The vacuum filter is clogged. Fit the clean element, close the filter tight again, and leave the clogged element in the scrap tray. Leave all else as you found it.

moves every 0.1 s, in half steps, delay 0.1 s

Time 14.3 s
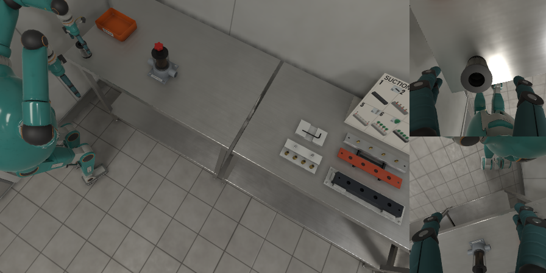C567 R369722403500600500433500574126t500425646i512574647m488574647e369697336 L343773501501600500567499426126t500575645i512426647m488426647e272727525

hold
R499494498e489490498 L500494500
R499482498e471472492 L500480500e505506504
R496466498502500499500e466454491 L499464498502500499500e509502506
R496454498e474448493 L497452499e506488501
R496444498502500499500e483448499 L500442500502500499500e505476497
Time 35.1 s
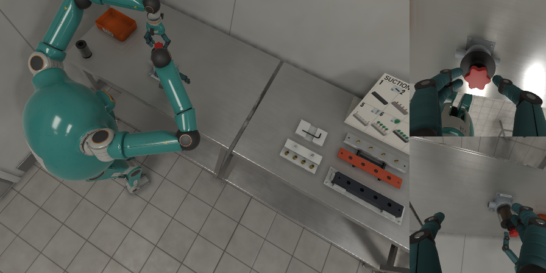C567 R476732420509594533404500528122t500429645i512568646m488568646e494712339 L454744476500600500584500446053t500536645i512465647m488465647e380688485

L500500500500610500500
L500500500498610501500e499506503
L500498500498610501500
L500500500499610498500
L500502500499610498500
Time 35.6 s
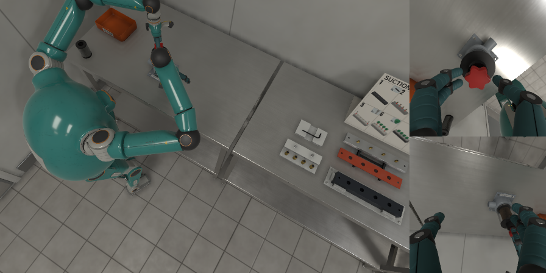C567 R476732419509594533404500528122t500429645i512568646m488568646e495712339 L454744476500600500495500400053t500536645i512465647m488465647e380691487

L500500500498610501500
L500500500498610501500e502510503
L500500500500610500500
L500498500500610500500
L500502500500608500500
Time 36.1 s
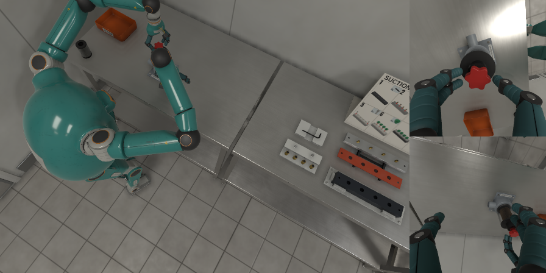C567 R476732419509594533404500528122t500429645i512568646m488568646e495712339 L454744476500600500411500454053t500536645i512465647m488465647e381695489

L500502500500596500500
L500500500500576500500
L500500500498544501500
L500500500500516500500
hold
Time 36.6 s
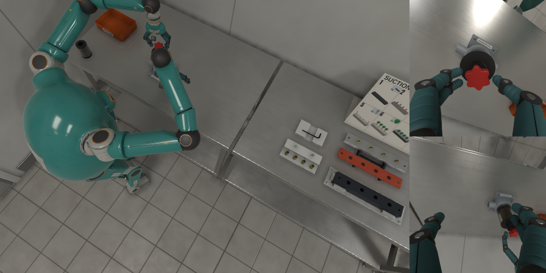C567 R476732419509594533404500528122t500429645i512568646m488568646e495712339 L454744476500600500401500510053t500536645i512465647m488465647e381698490

L500500500
Lt500497501i500503500m500503500
Lt500489501i500512500m500512500
Lt500493499i500506499m500506499
Lt500498500i500502500m500502500
Lt500498500i500502500m500502500
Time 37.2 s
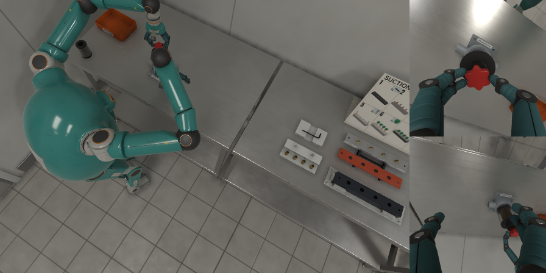C567 R476732419509594533404500528122t500429645i512568646m488568646e495712339 L454744476500600501400500510042t500530645i512471647m488472646e381698490

Lt500484496i500513497m500512498
Lt500470489i500523493m500522494
Lt500464483i500529489m500527490
L500498500500496500500
L501498502500474500500t500464483i500528490m500527490e500490496
L503498501500444500500t500465483
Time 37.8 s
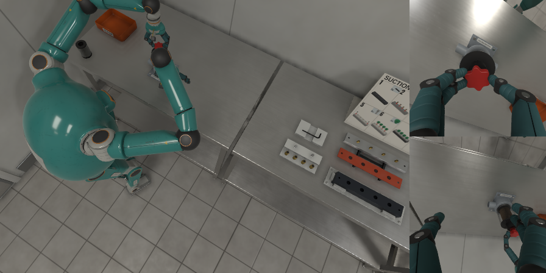C567 R476732419509594533404500528122t500429645i512568646m488568646e495712339 L454744476500600501400500506036t500527645i512473646m488475646e381697489

L503498501500416500500
L501498502500400500500
L501498502500392500500e500482493
L501498502500388500500
L501498502500388500500
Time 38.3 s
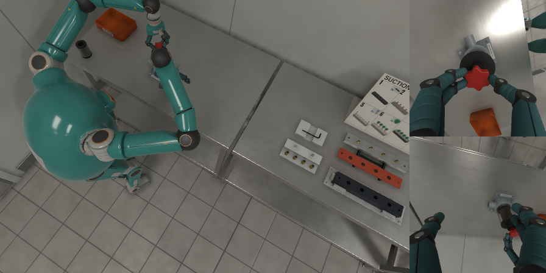C567 R476732419509594533404500528122t500429645i512568646m488568646e495712339 L454744476500600500430500429036t500527645i512474646m488475646e381693488

L501498502500388500500
L501498502501388502500e500480488
L501498502501390502500
L501498502502390499500
L501498502502390499500
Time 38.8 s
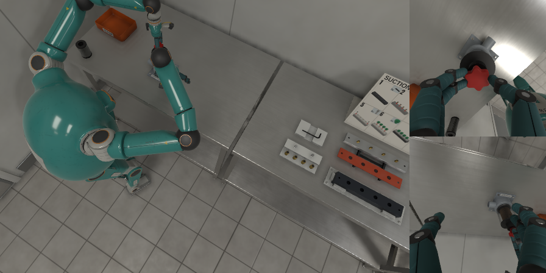C567 R476732419509594533404500528122t500429645i512568646m488568646e495712339 L454744476500600500527500404035t500527645i512474646m488475646e380689486

L500498500500390500500e500480488
L500498500500390500500
L500498500500390500500
L500498500500390500500
L500498500503388501500e499478484
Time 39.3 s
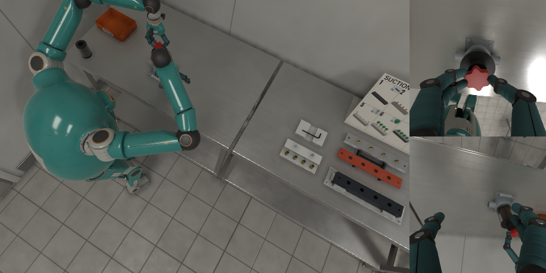C567 R476732419509594533404500528122t500429645i512568646m488568646e495712339 L454744476500600500597500475035t500526645i512473646m488475646e380685483

L500498500503388501500
L502500499500390500500
L502498499500390500500e502480485
L502498499500390500500
L502500499503390501500
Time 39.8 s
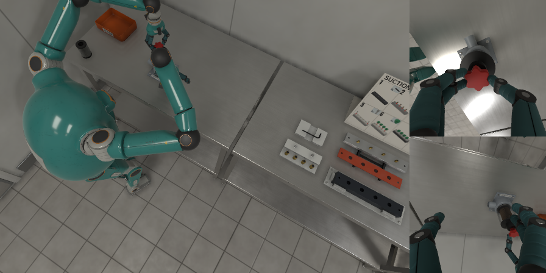C567 R476732420509594533404500528122t500429645i512568646m488568646e495712339 L454744477500600500570500572035t500526645i512473646m488474646e380679479

L502500499503390501500e501478476
L502500499500390500500
L503500498500390500500
L503500498503390501500
L503500498503390501500e503486482
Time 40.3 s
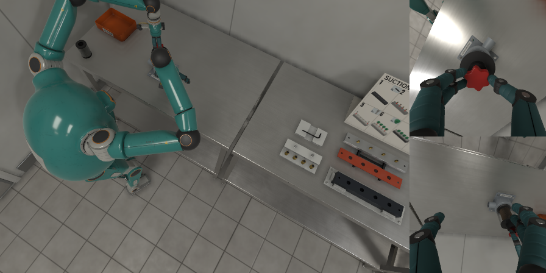C567 R476732420509594533404500528122t500429645i512568646m488568646e495713339 L454744477500600500473500596036t500526645i512473646m488475646e381674473

L503500498502390499500
L504500500500390500500
L504500500501392502500
L504500500501404502500
L504500500503424501500e511482465
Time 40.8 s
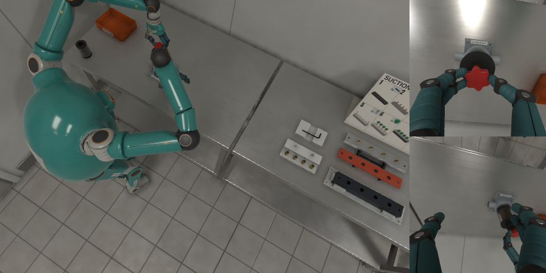C567 R476732419509594533404500528122t500429645i512568646m488568646e495712339 L454743476500600500404500527035t500527645i512474646m488475646e382670468

L504500500502454499500e510484467
hold
hold
hold
Lt500471488i500523492m500522492
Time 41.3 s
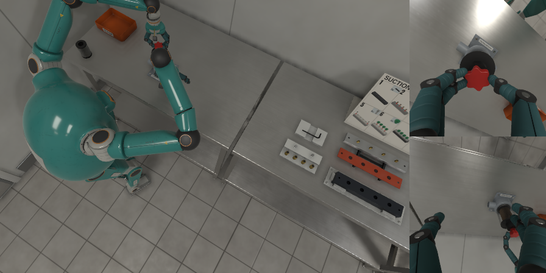C567 R476732419510594533404500528122t500429645i512568646m488568646e495712339 L454743476501600500400501499036t500527645i512474646m488475646e382668464

Lt500488497i500509498m500509498
Lt500501500i500499500m500499500
Lt500501500i500498500m500498500
Lt500502500i500496500m500496500
Lt500502499i500496500m500495500
Lt500505499i500493500m500492500
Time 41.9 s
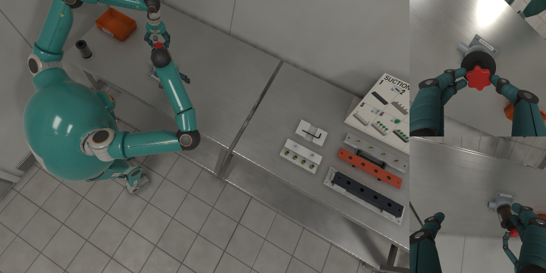C567 R476732419509594533404500528122t500429645i512568646m488568646e495712339 L455743476501600501400501499044t500532645i512470647m488471646e383668464

Lt500506500
Lt500504500
Lt500501500
L500500500498504501500t500499500
L500500500498526501500
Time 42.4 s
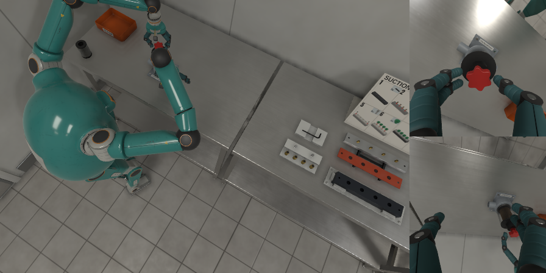C567 R476732419509594533404500528122t500429645i512568646m488568646e495712339 L455743476500600500400500501054t500537645i512465647m488466646e383669464

L498500501500556500500
L498500501500584500500e491518534
L500500500500600500500
L500500500499606498500
L500500500499610498500
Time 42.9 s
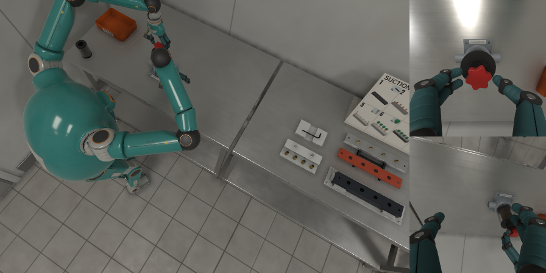C567 R476732420509594533404500528122t500429645i512568646m488568646e495712339 L454743476500600500430500571054t500536645i512465647m488465646e381673472

L500500500500610500500
L500500500500608500500
L500500500498610501500
L500500500498610501500
L500500500499610498500e499516517
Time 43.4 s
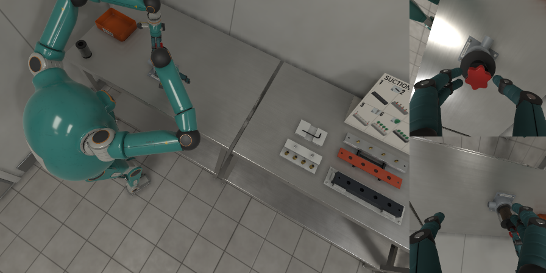C567 R476732419509594533404500528122t500429645i512568646m488568646e495712339 L454743476500600500526500596054t500536645i512465647m488465646e380679478

L500500500499610498500
L500500500500610500500
L498502501500610500500
L500500500500610500500e499516513
L500500500500608500500
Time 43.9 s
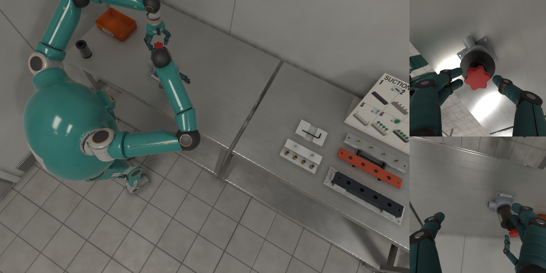C567 R476732420509594533404500528122t500429645i512568646m488568646e495712339 L454744476500600501597500525054t500536645i512465647m488465646e380684482

L500500500498608501500
L500500500498610501500
L500500500500610500500e498512508
L500500500499612498500
L499500498497610499500
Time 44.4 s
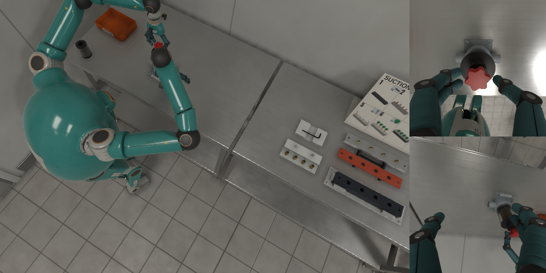C567 R476732419509594533404500528122t500429645i512568646m488568646e495712339 L454743476500600500571500429054t500536645i512465647m488465646e380688485

L500500500500610500500e500508504
L500500500500610500500
L500498500500610500500
L500502500498610501500e505512504
L500500500498610501500
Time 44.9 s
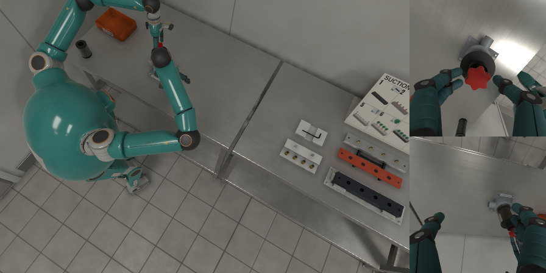C567 R476732419509594533404500528122t500429645i512568646m488568646e495712339 L454744476500600500474500403054t500536645i512465647m488465646e381692487

L500500500500610500500
L500502500500608500500
L500500500500610500500
L500500500498608501500e502510503
L500500500498594501500
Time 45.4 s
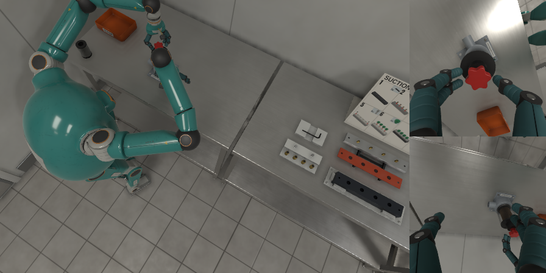C567 R476732419509594533404500528122t500429645i512568646m488568646e495712339 L454744476500600500404500473054t500536645i512465647m488465646e381696489

L500500500500576500500
L500500500500546500500
L500500500500516500500
hold
hold
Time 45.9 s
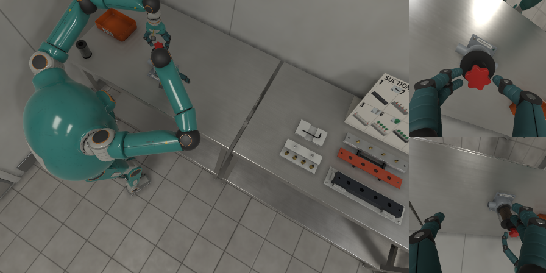C567 R476732419509594533404500528122t500429645i512568646m488568646e495712339 L454743476500600501401500510054t500536645i512465647m488465646e382697489

Lt500497500i500503500m500503500
Lt500489500i500512500m500511500
Lt500495500i500504500m500504500
Lt500492499i500506499m500506499
L500500500t500481494i500513496m500512497
Lt500469487i500523492m500522493
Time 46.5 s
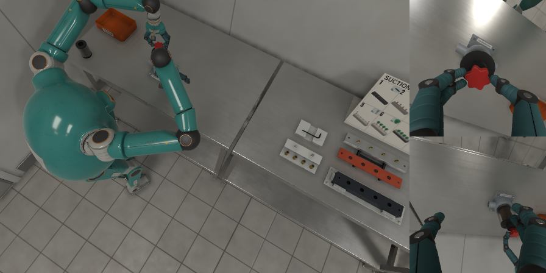C567 R476732419509594533404500528122t500429645i512568646m488568646e495712339 L454743476500600501400500510038t500529645i512473646m488474646e381697489

L502500499500496500500t500467485i500525491m500523492
L503500501500474500500t500465484i500527490m500525491
L503498501500444500500t500466485i500527491
L503498501500416500500m500525491
L503500501500398500500i500526491e496482493
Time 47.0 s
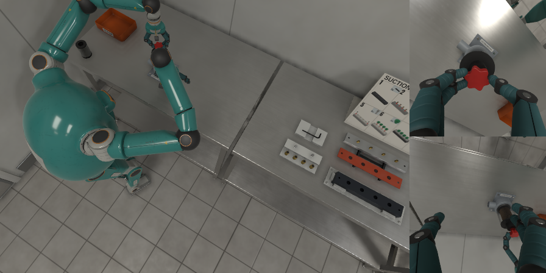C567 R476732419509594533404500528122t500429645i512568646m488568646e495712339 L454744476500600500404500472036t500527644i512474646m488475645e381696489

L501500502502392499500
L501500502502388499500
L501500502500388500500
L501500502500390500500
L501500502501390502500e500480488
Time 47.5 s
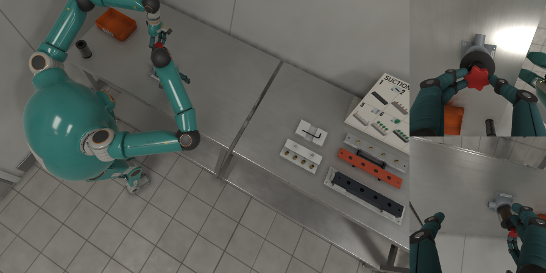C567 R476732419509594533404500528122t500429645i512568646m488568646e495712339 L454743476500600500476500403036t500527644i512474646m488475645e380692487

L501500502501390502500
L501500502502390499500
L501500502502390499500
L501500502500388500500
L500500500500390500500e500480488
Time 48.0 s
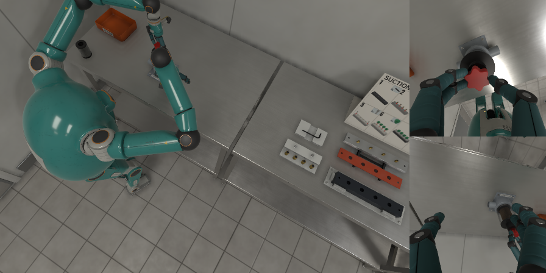C567 R476732419509594533404500528122t500429645i512568646m488568646e495712339 L454743476500600500572500430035t500527644i512474646m488475645e380688485

L500500500501390502500
L500500500501390502500
L500500500502390499500
L500500500502390499500e501476483
L500500500500390500500
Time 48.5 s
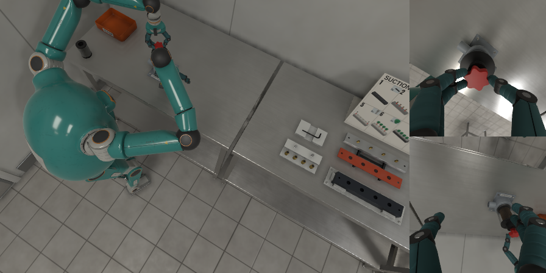C567 R476732419509594533404500528122t500429645i512568646m488568646e495712339 L454743477500600500596500527035t500527644i512474646m488475645e380682481

L502500499500390500500
L502500499501390502500
L501500497501390502500
Re500500500 L501500497500390500500e502478477
L502500499502390499500
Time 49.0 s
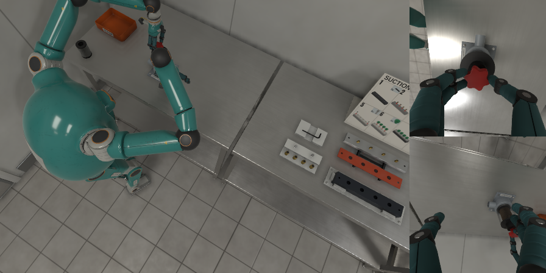C567 R476732420509594533404500528122t500429645i512568646m488568646e495712339 L454743477500600500525500597035t500527644i512474646m488475645e380677477

L503500498502390499500
L503500498500390500500
L503500498500390500500e503490486
L503500498501390502500
L504500500501390502500
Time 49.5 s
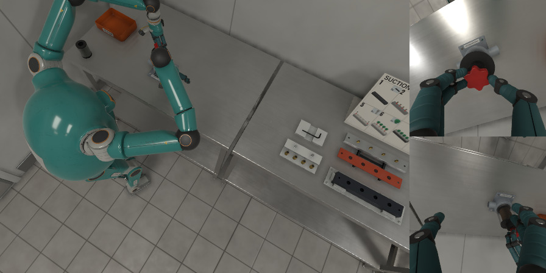C567 R476732420509594533404500528122t500429645i512568646m488568646e495712339 L454743477500600500429500570035t500527644i512474646m488475645e381673472

L504500500503390501500
L504500500502404499500
L504502500500424500500e510480463
L504502500500456500500
L504502500503484501500
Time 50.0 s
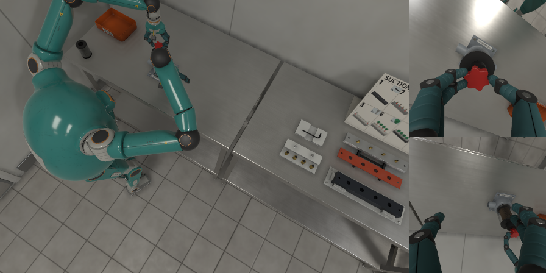C567 R476732419510594533404500528122t500429645i512568646m488568646e494712339 L454743476500600500400500501035t500527644i512474646m488475645e382668464

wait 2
Lt500472489i500521493m500521493
Lt500489497i500508498m500508498
Lt500501500i500499500m500499500
Lt500502500i500498500m500498500
Lt500502500i500497500m500496500
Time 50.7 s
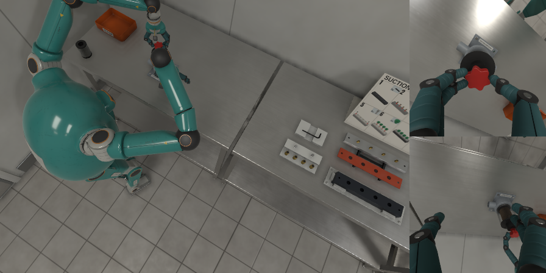C567 R476732419509594533404500528122t500429645i512568646m488568646e495712339 L454743476500600501400500499040t500531645i512473646m488474645e383668464

Lt500502500i500496500m500496500
Lt500505500i500493500m500493500
Lt500505501m500494501
hold
Lt500501501
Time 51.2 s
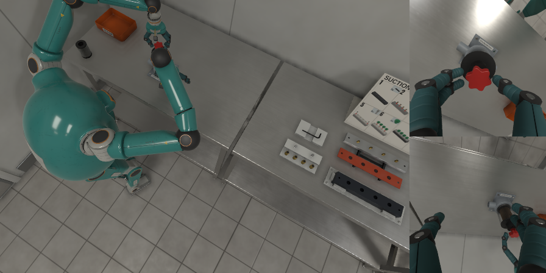C567 R476732419509594533404500528122t500429645i512568646m488568646e495712339 L455743476500600501400500499053t500536646i512466646m488467646e383668464

L500500500500504500500
L500500500498528501500t500499500i500499501m500499500
L500500500497556499500
L500500500499582498500e491518534
L498500501500600500500
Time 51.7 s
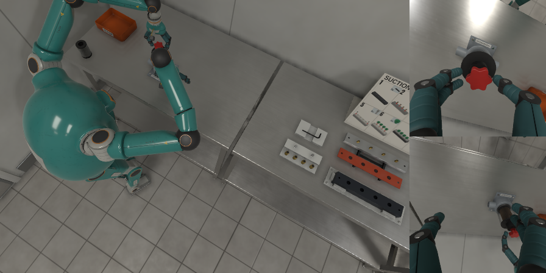C567 R476732419509594533404500528122t500429645i512568646m488568646e495712339 L455743476500600500407500538054t500536646i512465647m488466646e382670468

L499500503500608500500
L500498500499610498500
L500500500498610501500
L500500500498610501500
L500500500499610498500
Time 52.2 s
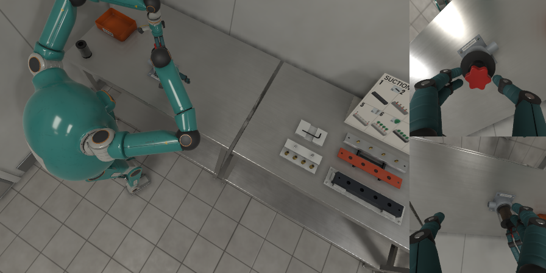C567 R476732419509594533404500528122t500429645i512568646m488568646e495712339 L454743476500600500485500599054t500536646i512465647m488465646e380677476

L500502500500610500500e496516517
L500500500500608500500
L502500499500610500500
L500500500498610501500
L498500501498610501500e499516513
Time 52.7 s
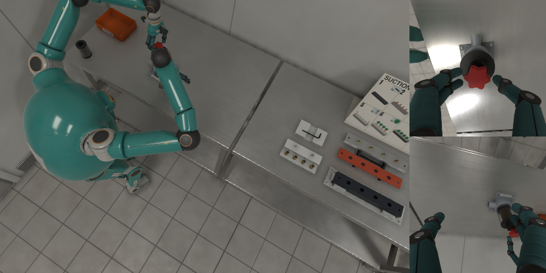C567 R476732419509594533404500528122t500429645i512568646m488568646e495712339 L454743476500600500578500562054t500536646i512465647m488465646e380682481

L500500500499610498500
L500500500499610498500
L500504500498610501500
L500500500500610500500
L500500500500610500500e498512508
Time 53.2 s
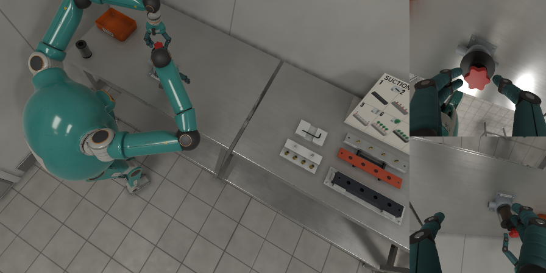C567 R476732420509594533404500528122t500429645i512568646m488568646e494712339 L454743476500600500593500464054t500536646i512465647m488465646e380687485

L500500500500610500500
L499498498498610501500e502508503
L500498500498610501500
L500500500499608498500
L500504500500608500500e501516509
